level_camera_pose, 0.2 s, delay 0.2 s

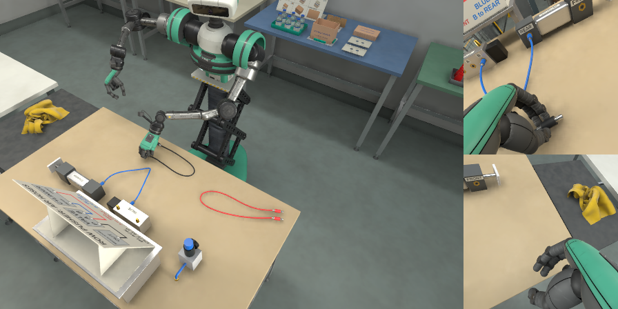R -542 979 1273, 37 90 -21, -93 34 -15, 25, tips 15 27 124, 24 67 125, 6 67 125, -10 40 66, -22 40 59. L -393 1168 1038, -16 98 7, 40 1 92, 8, tips 15 -36 124, 24 -60 125, 6 -58 125, -10 -40 63, -21 -39 56. Base. Camera 1184, 3 74 67, 100 -4 0
R364745568537590479407534485025t500500500i500500500m500500500r500500500l500500500 L402792510484598507540501592008t500500500i500500500m500500500r500500500l500500500 B500500500

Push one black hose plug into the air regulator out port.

Rm500501501l501500499 L404779509482598507537500593000t502483495i498510497m500507497r500500496l500499497
